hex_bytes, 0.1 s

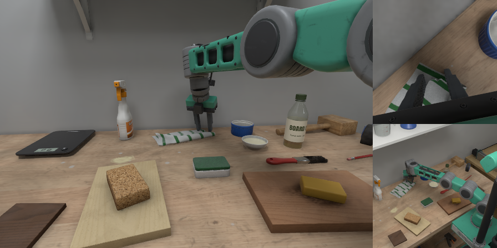R 74 248 739, 14 94 31, 91 0 -41, 40. Camera 1150, 0 30 95, 100 1 0

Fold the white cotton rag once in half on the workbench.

7FC7FF808800800800A3D
